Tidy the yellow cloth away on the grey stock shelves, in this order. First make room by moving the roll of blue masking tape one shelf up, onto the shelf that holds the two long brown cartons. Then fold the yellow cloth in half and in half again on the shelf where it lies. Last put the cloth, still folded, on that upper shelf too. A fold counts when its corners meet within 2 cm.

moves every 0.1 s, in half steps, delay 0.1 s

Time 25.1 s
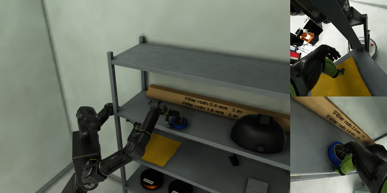C528 R534739602515599504581485557044t515515624i521575625m504574625r487575621l472573610e474728525 L461824650504600498553500585042t515482624i521425625m504424625r488424622l473422609e414775712

R497496497t500502500
R497490497
R496480498
R496464498
R493448492
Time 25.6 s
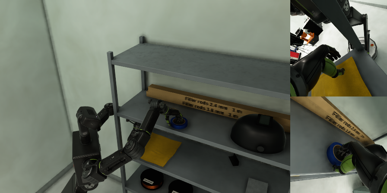C528 R534737602515599504581485557043t515518624i521576626m504575625r487576621l473578609e473727526 L461824650504600498553500585042t515482624i521425625m504424625r488424622l473422609e414775712

R476450471
R455464449
R440480429
R431492420499500502500
R427504420
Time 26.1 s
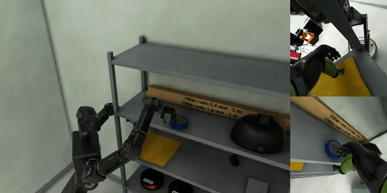C528 R524727591515599504581485557043t515518624i521576626m504575625r487576621l473578609e469723519 L461824650504600498553500585042t515482624i521425625m504424625r488424622l473422609e414775712

R429520425497498503500
R439546441497494503500 L498498499
R452570460498492504500e491536430
R469588481497490505500e500540447
R479598497496488505500e508542464
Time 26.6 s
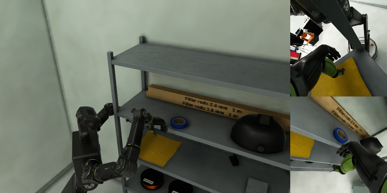C528 R508739576514599503578487561043t515518624i521576626m504575625r487576621l473578609e464729496 L461824650504600498553500585042t515482624i521425625m504424625r488424622l473422609e414775712

R486604507496488505500e513542473
R489604510498490504500
R490602508498490504500
R490602507498490504500
R491600505497488503500
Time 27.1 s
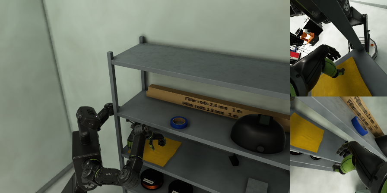C528 R505768578510599501572492569043t515518624i521576626m504575625r487576621l473578609e467741488 L461824650504600498553500585042t515482624i521425625m504424625r488424622l473422609e414775712

R491600505497488503500e510538487
R494602508498490504500e511536494
R497600516499490502500e518536504
R501596531497490501500e529534522
R505590546497490503500e538530542
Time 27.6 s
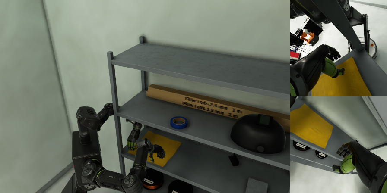C528 R504796581508600500565495576043t515518624i521576626m504575625r487576621l473578609e471751486 L461824650504600498553500585042t515482624i521425625m504424625r488424622l473422609e414775712

R513580563498490504500e543526559
R517568574499490502500e544522573
R518556581497492501500
R519548584497494501500
R521542583500494500500
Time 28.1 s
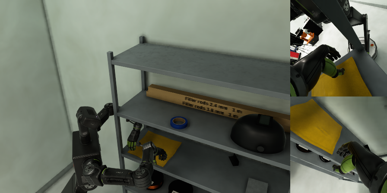C528 R508816600505600497558500582043t515518624i521576626m504575625r487576621l473578609e482758503 L461824650504600498553500585042t515482624i521425625m504424625r488424622l473422609e414775712

R519540575500494500500
R514530555500494500500
R510518535
R504506515
hold
